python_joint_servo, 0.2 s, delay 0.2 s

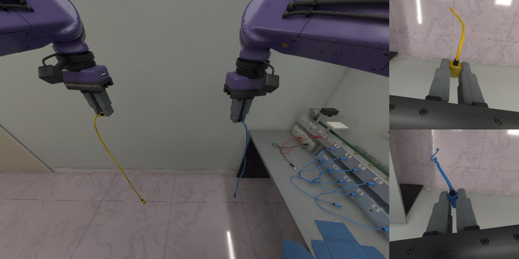R joints 162 17 41 82 12 -113 59, 460 -126 581, 4 1 -100, -24 97 0, 13. L joints 168 23 22 80 13 -117 48, 478 272 591, 3 0 -100, 11 99 1, 17. Torso joints 838. Base. Head 0 38. Camera 136 0 787, 79 0 -62, 0 -100 0
right.servo_j([2.833, 0.298, 0.718, 1.435, 0.212, -1.974, 1.030])
right.gripper.move(0.013)
left.servo_j([2.940, 0.398, 0.380, 1.392, 0.224, -2.034, 0.839])
left.gripper.move(0.017)
torso.move(0.838)
base.move(0.000, 0.000, 0.000)
head.move(0.000, 0.665)

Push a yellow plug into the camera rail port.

right.servo_j([2.832, 0.297, 0.718, 1.434, 0.213, -1.975, 1.030])
right.gripper.move(0.000)
left.servo_j([2.938, 0.397, 0.380, 1.390, 0.225, -2.034, 0.839])
left.gripper.move(0.000)
base.move(0.007, 0.000, 0.000)
head.move(-0.001, 0.664)
